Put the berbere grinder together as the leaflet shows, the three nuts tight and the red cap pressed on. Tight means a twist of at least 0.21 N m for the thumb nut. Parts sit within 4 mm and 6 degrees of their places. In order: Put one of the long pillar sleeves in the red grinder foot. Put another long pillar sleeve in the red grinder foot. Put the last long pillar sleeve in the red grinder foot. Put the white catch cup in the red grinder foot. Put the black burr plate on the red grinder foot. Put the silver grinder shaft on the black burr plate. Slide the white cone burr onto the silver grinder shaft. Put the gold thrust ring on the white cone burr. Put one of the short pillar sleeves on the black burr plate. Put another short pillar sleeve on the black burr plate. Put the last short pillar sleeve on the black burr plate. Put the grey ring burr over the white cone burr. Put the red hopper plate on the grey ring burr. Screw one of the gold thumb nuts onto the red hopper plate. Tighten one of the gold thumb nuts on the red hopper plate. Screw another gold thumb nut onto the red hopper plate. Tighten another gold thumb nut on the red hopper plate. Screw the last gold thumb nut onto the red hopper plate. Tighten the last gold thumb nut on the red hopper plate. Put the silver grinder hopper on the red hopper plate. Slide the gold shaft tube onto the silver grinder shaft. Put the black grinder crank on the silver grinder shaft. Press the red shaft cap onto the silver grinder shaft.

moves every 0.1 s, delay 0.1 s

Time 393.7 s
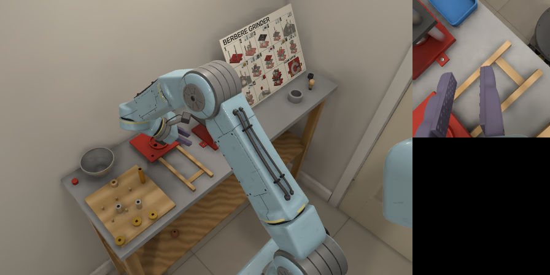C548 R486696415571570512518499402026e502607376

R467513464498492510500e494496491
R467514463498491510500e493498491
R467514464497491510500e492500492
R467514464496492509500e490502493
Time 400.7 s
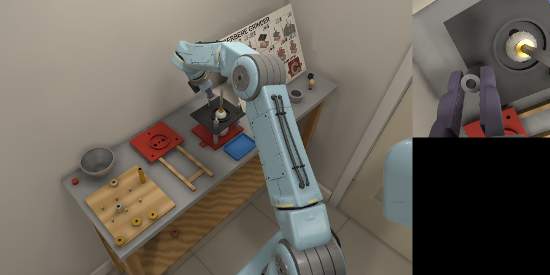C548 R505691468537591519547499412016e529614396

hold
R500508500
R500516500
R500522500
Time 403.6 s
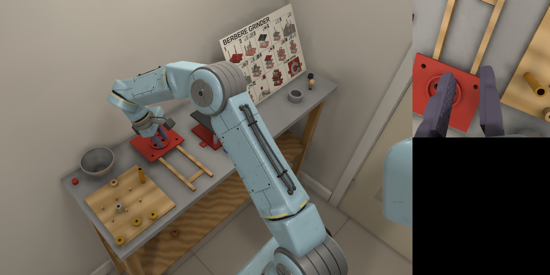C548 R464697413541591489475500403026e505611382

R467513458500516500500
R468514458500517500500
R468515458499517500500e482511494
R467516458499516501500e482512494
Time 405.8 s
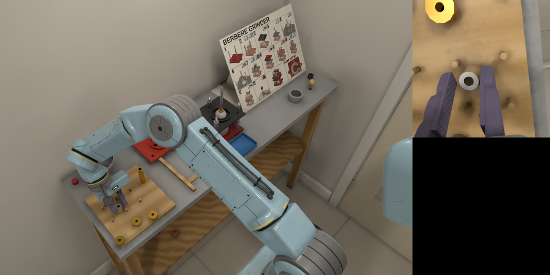C548 R433722372529591469428500431026e482627373

hold
R500500500500500500473
hold
hold
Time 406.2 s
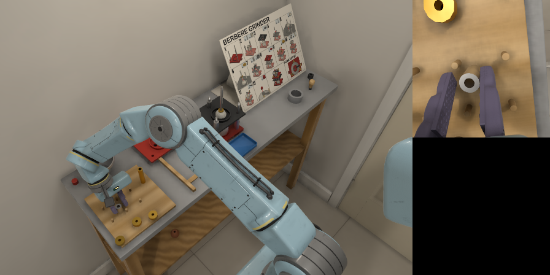C548 R434723373529591469428500431024e482628374

hold
hold
hold
hold
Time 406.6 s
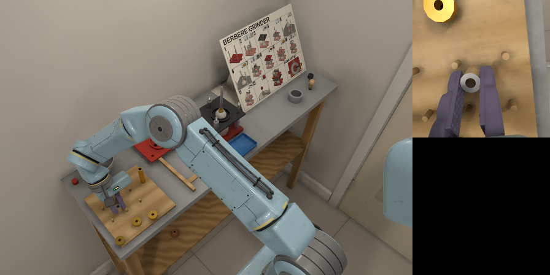C548 R434723373529591469428500431016e482628374

hold
R500490500
R502481501
R512476505500501500500
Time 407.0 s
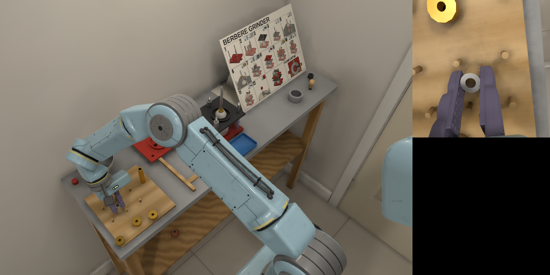C548 R433720373529591469428500431016e483627373

R524476510
R533476516499502500500
R538477520500503499500e533475510
R541478524500503499500e534476509
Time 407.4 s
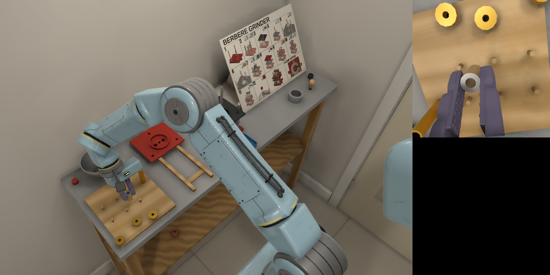C548 R445710378528591468426499433016e491616375

R541479525500502500500e533477506
R539481525500502500500
R539481527500503499500
R538482528500503499500
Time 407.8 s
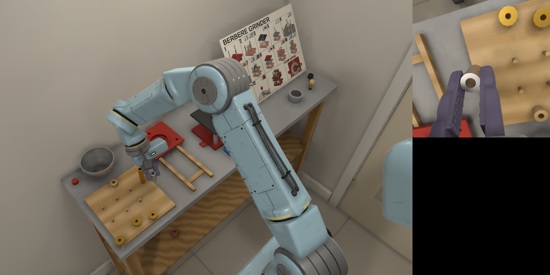C548 R462701389527591467423500436016e506606378

R538482529500503500500
R538482530500503500500
R536483530500503500500
R536484532500503500500
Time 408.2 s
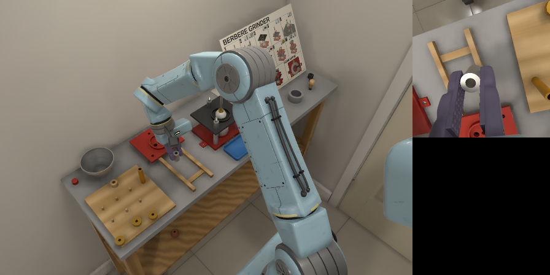C548 R479693402525591466420500440016e518600379

R536485533e523497507
R535486534500502499500e521500509
R534486535500503499500
R533487536500503500500
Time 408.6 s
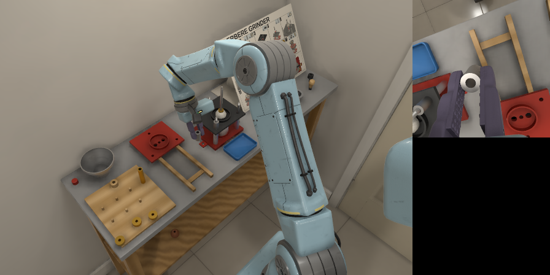C548 R494686417524590465418500443016e528598382

R533488537500503500500
R533489538500503500500
R532491538500503500500
R531493539500503500500
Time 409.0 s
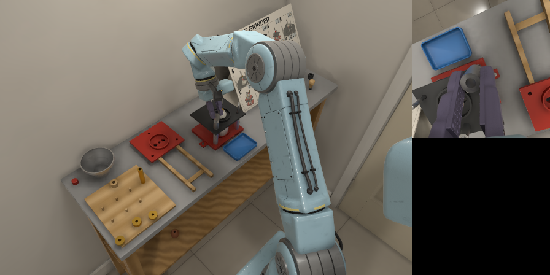C548 R509681433522590464415499447016e534601386

R529495540500503500500
R528500541500503500500
R527505541500503500500
R521513535
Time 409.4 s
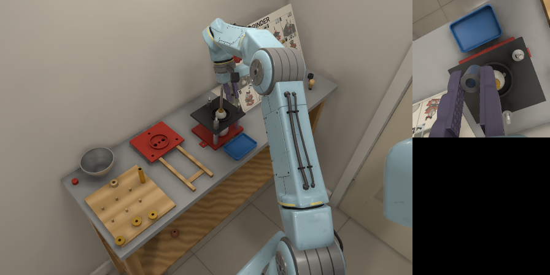C548 R522679452520590462413499451016e538610395

R515520526500501500500
R508521515
R503518506
R500509500
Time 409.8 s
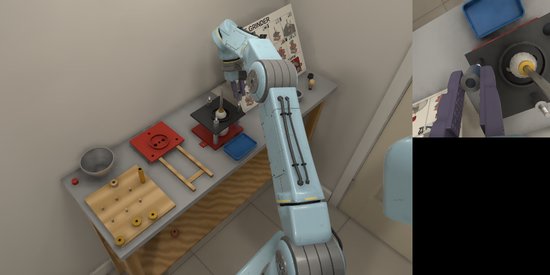C548 R527687461520590462412499452016e538623403

hold
R500500500
hold
hold
R499502500
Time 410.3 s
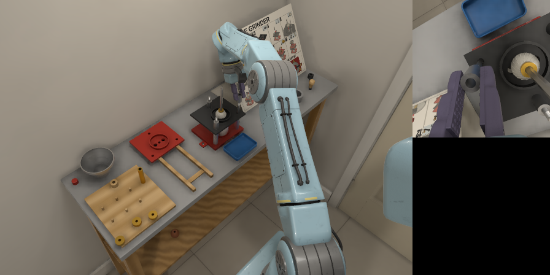C548 R527689461520590462412499452016e539624404

R499504500501501500500
R500504500e504501501
R501503500500500500500e504502501
R500503500
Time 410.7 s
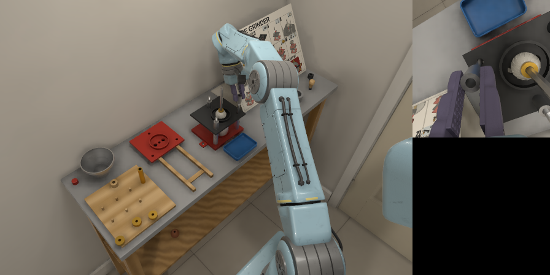C548 R527690461519591463412499453016e539624404

R499503500
hold
R500501500
hold
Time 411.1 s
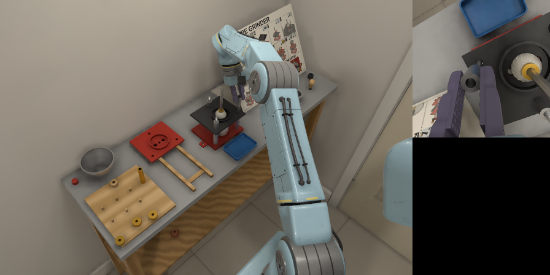C548 R527691461520591462412499452016e540625404

hold
R500508500
R500517500
R500522500
R500522500
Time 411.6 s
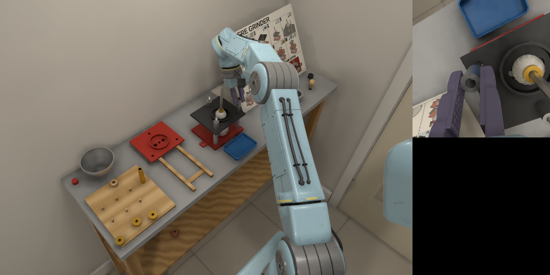C548 R527695461520590462412499452016e540626405

R500517500
R500512500500500500515
R500505500500500500507
R500502500
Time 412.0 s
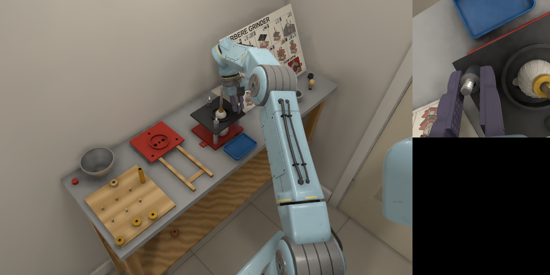C548 R527702461520590462412499452019e540629406

hold
hold
hold
R499491500
R498481499
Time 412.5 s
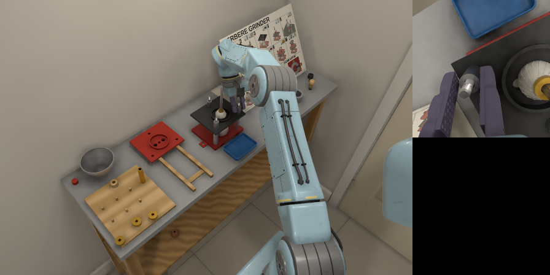C548 R527703461520590462412499452023e540630407

R499470499
R503465501500498500500
R514472507499491499500
R524484513498485499500
